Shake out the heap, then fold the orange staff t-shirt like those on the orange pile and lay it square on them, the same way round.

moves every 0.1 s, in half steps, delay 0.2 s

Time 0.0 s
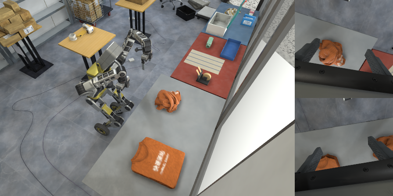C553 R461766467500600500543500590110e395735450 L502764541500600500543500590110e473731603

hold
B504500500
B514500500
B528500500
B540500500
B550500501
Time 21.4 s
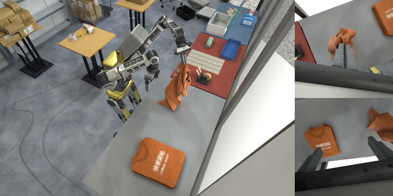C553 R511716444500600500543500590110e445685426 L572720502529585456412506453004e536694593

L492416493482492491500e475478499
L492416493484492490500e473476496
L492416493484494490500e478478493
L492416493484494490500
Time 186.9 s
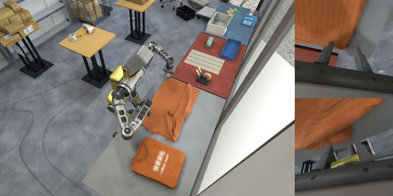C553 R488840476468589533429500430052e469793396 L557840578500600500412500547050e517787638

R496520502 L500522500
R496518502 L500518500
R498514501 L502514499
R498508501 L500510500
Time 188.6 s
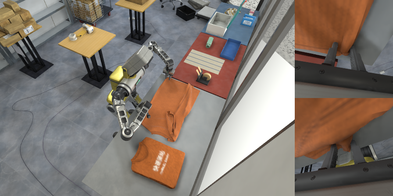C553 R487845477469589533429501430032e468796396 L558846578501600500412500547027e517787638

R500502500498500501490 L500504500500500500493
hold
R500502500500500500497 L498502501
hold
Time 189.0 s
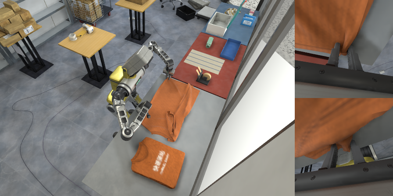C553 R487845477468589532429500430022e469796396 L558846578501600500412501548020e517787638

L498504501499500503497
L498504501499500503509
hold
hold
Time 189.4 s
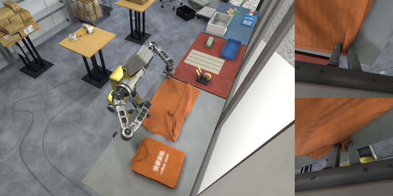C553 R487845477469589533429501430019e468796396 L558846578500600500412500548018e517787638

R500502500498500501492 L500502500500500500490
hold
hold
hold
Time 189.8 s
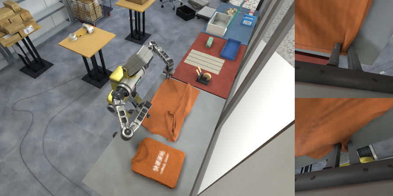C553 R487845477468589532429500430011e469796396 L558846578501600500412501548009e517787638

R499502498500500500497
hold
R500502500500500500504
hold
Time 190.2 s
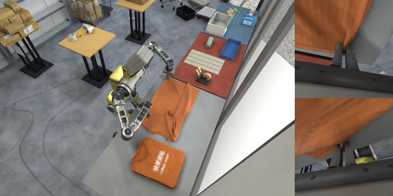C553 R487845477468589532429500430007e468796396 L558846578501600500412501548009e517787638

R500502500500500500494 L498504501501500502495
R500502500500500500494
R500502500500500500495
hold
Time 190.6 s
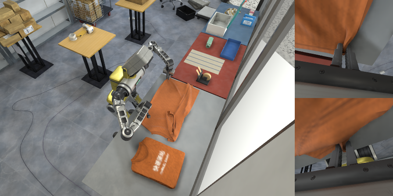C553 R487845477468589533429501430005e468796396 L558846578500600500412500548004e517787638

hold
hold
R500502500498502501490
hold
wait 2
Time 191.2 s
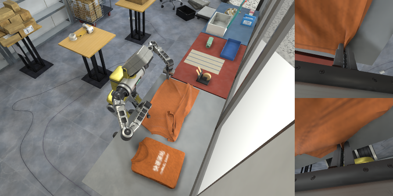C553 R487845477469589533428500430004e468796396 L558846578500600500412500548004e517787638

R498494501502500504500 L500500500
R499482503504500504500 L500494500
R501470502508500507500 L502488499
R501460502510500511500 L504484498
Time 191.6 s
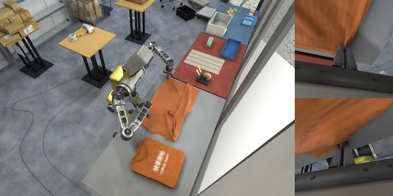C553 R487843477467588534428500430004e468795396 L558845578500600500412500548004e517787638

R499454503511500512500 L508482498
R501452502511500512500 L508482498
R504452503510498511500 L510482497
R505452502508496507500 L511482495
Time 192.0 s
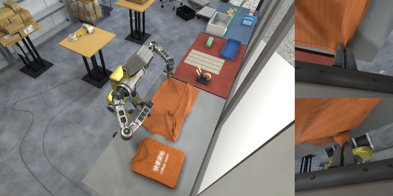C553 R487833477460582541428500430004e468792395 L559842578500600500412500548004e518786637

R511454499504496504500 L512482494
R515456495502496504500e514474502 L515484495
R521456494501496502500 L517486494
R526456494500494500500 L516486492
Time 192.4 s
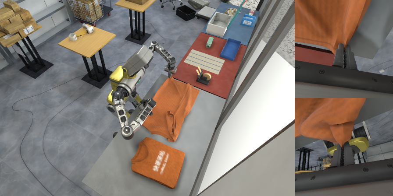C553 R489823477456579543430500428004e471788396 L562838577500600500412500548004e521785636

R529458492500494500500 L516488492
R530462489500494500500 L519490493
R532468488499494498500 L519490493
R532472488499494498500 L517492494
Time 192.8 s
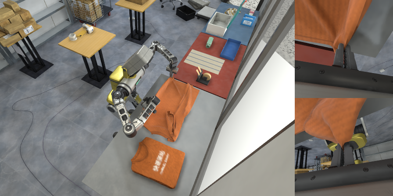C553 R495813475454579541434500425004e476784398 L566835575500600500412500548004e525784634

R534474487496494497500 L517492494
R536476486496496496500 L518492491
R539478485496496496500 L518494491
R540480482496494496500 L520494490
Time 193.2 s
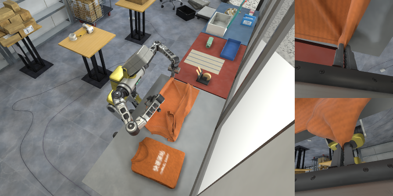C553 R503807472454581538437500423004e481780400 L570833573500600500412500548004e529783633

R542480481496494496500 L521494492
R545482482496496496500e517478512 L521496492
R541488484497496495500e513466512 L519498493
R535492485497496495500e506468508 L514498493
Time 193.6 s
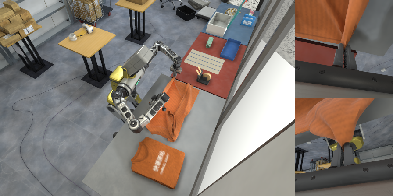C553 R513803468456583534440500420004e485776403 L574832571500600500412500548004e533781630

R526494489e507470510 L511498495
R519496493497498499500e506480508 L509500495
R511498495e504492504
hold
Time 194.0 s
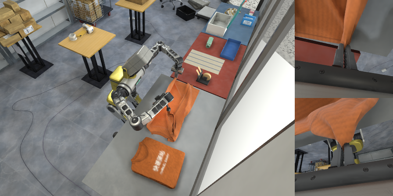C553 R519801465457585531441500419004e487770405 L577831570500600500412500548004e536781629

hold
hold
hold
hold
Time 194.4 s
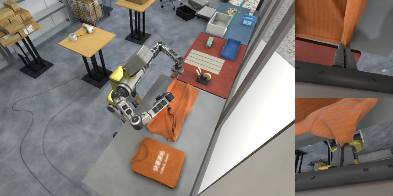C553 R519801465457585531441500419004e487770405 L577832570500600500412500548004e536781629

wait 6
R504500498497504499500 L503500501
R507500496496508500500 L503502501501500502500
R512502496496514500500 L504502498
R517504494494518501500 L505502497502500504500
R521504492492522502500 L507504496503500505500
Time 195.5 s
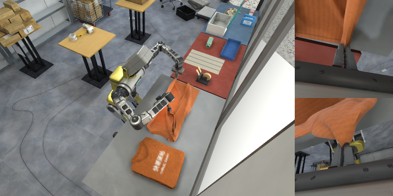C553 R521802465459586532436498423004e487770405 L577832570499600501412499548004e536781628

R521504492490526503500 L507506496503500505500
R522506491489526501500 L506504499503500505500
R522508491489526501500 L506504499503500505500
R522510491492526502500 L508506498502500504500
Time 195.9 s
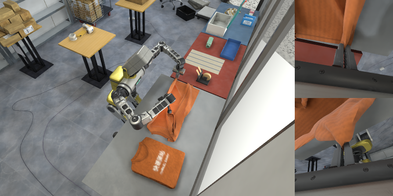C553 R525803463464587533423492436004e487769405 L579833569495600503412494547004e539780626

R524510490492526502500 L505506497502500504500
R523512488489526501500 L505504497503500505500
R522512491489526501500 L505504497503500505500
R522512491489526501500 L505506497503500505500e509488491
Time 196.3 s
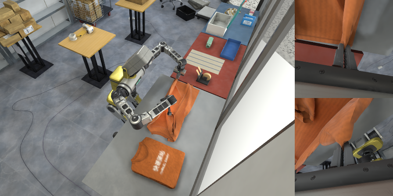C553 R530805460469589533412487453004e487768405 L580834569491600504412490547004e542779624

R524514490489526501500 L506506499503500505500e511488490
R524514490491528500500 L508504498502500504500e511496490
R524514490492528502500 L505506497502500504500
R523514488492526502500 L504506498502500504500
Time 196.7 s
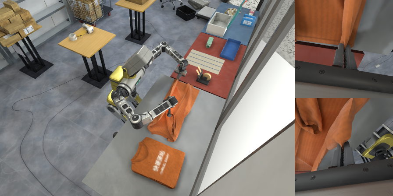C553 R536808458475591532405483474004e487767405 L582835568488599506413486547004e544778622

R526516489492526502500 L506506499503500505500
R526518489492526502500 L505506497
R526522489493526504500 L505506497502500504500
R527524491496528504500 L504506500502500504500
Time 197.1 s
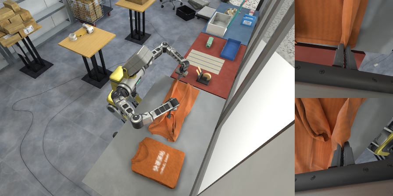C553 R541812456480593531402481494004e488768406 L583836568485599508413483547004e546777620

R527528491496528504500 L505506497502500504500
R527530491495526503500 L505508497502500504500
R527532491495526503500 L504508498502500504500
R527534491496528504500 L504508498502500504500
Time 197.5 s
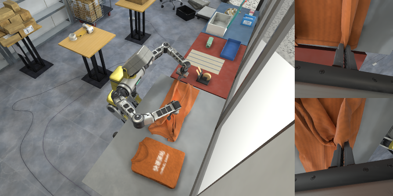C553 R547818454483593532404478515004e490769407 L584838567482598509414480547004e548777618

R525536492496528504500 L505506497502500504500
R521538494496526504500 L506508499502500504500
R521538492496526502500 L504508500502500504500
R519538493499526503500 L504508498502502504500
